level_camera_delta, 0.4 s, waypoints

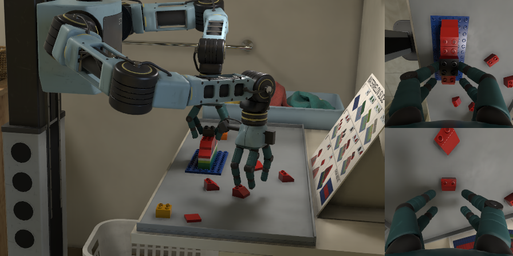R 153 501 1432, 0 100 0, 54 0 84, 45, tips 19 -31 131, 19 31 131, -19 31 131, -19 -31 131. L 56 457 1669, -1 100 2, 99 1 -15, 25, tips 19 20 130, 19 -21 130, -19 -33 132, -19 29 132. Base. Camera 559, 1 26 97, 100 -3 0

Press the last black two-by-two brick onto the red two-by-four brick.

R501500500501500500501t500500500i500500500m500500500r500500500 L500504500499500500485t500474489i500540475m500500500r500500500 B500500500
